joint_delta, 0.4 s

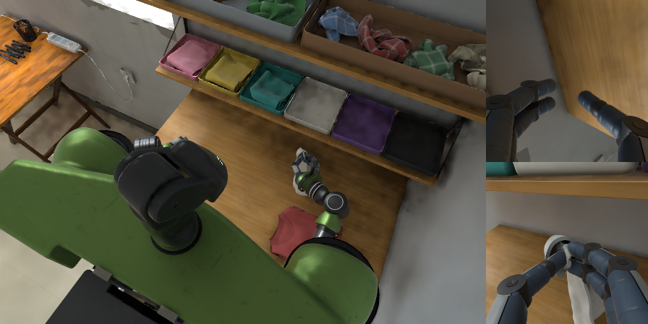R joints 2 -5 112 70 -76 34, 579 -75 1039, 84 43 -33, 45 -89 -1, 0, tips 0 -7 146, 12 9 148, -12 6 147. L joints 36 -14 127 6 -96 -56, 449 369 972, 80 -17 -57, -49 34 -80, 24, tips 0 21 145, 12 -20 146, -12 -20 147. Torso joints 687. Base. Camera -46 -136 2017, 45 22 -86, 46 -89 1

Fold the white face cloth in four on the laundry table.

R471521553536445521500t500520489i500483492m500486493 L500500500500500500501t500500501i500500500m500500500 B500500500
